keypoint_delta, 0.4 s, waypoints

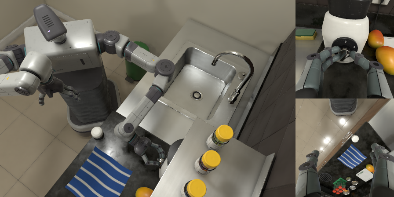R -352 819 429, 0 100 0, 98 0 21, 126, tips 0 -75 146, 12 74 147, -12 74 147. L 79 1104 247, 77 40 -50, -53 -5 -85, 24, tips 0 21 145, 12 -20 146, -12 -19 146. Camera 1192, 2 88 47, 100 -2 0

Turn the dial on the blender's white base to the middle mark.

R500500500500500501500500501 L492501490519507533504489507t500487495i500510497m500509497
